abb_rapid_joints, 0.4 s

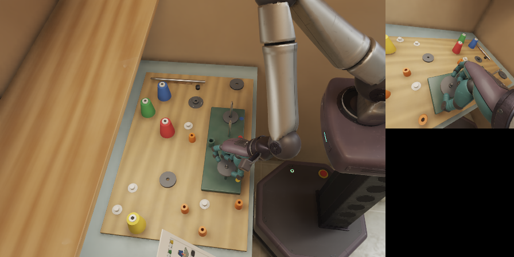R joints 10 55 52 132 62 -70 -7, 421 156 903, 20 23 -95, 76 -64 0, 32, tips 16 15 109, 16 77 109, 6 45 62, -10 43 56, -22 42 51. Torso joints 745. Base. Camera 420 578 1758, 11 -54 -83, -99 -13 -5
MoveAbsJ [10.3,55.3,52.0,131.6,62.4,-70.1,-7.2], vmax, fine, tool0;
g_MoveTo 31.8;
Set_thumb [16.3,14.5,109.4];
Set_index [16.0,77.4,109.1];
Set_middle [6.2,45.2,62.5];
Set_ring [-10.1,43.0,55.8];
Set_little [-21.9,42.0,50.7];
Set_torso [745.5];
Set_base [0.0,0.0,0.0];

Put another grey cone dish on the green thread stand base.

MoveAbsJ [6.4,65.8,44.7,128.3,52.9,-73.0,-1.4], vmax, fine, tool0;
g_MoveTo 16.9;
Set_thumb [16.6,20.3,108.4];
Set_index [16.5,73.6,108.1];
Set_middle [6.2,44.4,63.0];
Set_ring [-10.1,42.7,55.9];
Set_little [-21.4,41.7,50.9];
Set_torso [744.7];
Set_base [0.1,-0.1,0.0];
